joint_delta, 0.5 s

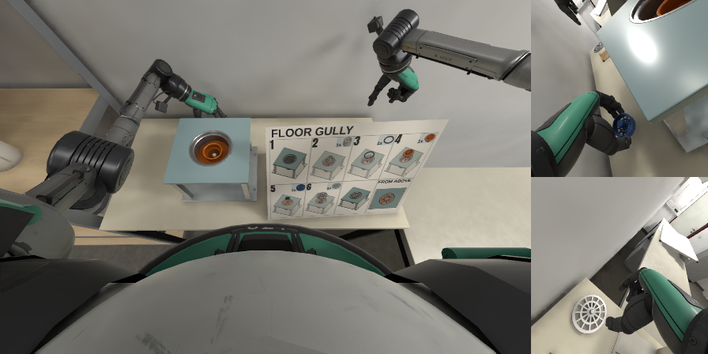R joints 84 51 -93 84 -128 96 -64, 544 -371 171, 0 0 -100, 17 -98 0, 37, tips 15 11 125, 15 82 126, 6 43 74, -9 40 66, -21 39 59. L joints 50 20 -28 44 71 -85 -90, 555 204 45, 0 0 -100, 0 100 0, 42, tips 15 -19 125, 23 -76 126, 6 -75 125, -10 -42 58, -22 -42 52. Torso joints 337. Base. Head 0 62. Camera 82 0 572, 43 0 -90, 0 -100 0

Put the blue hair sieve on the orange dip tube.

R500500500500500500500501t500500500i500500500m500500500r500501500l501500499 L502503501510501493508485t501493499i500504499m500503499r500500500l500500500 B500500500 E500499
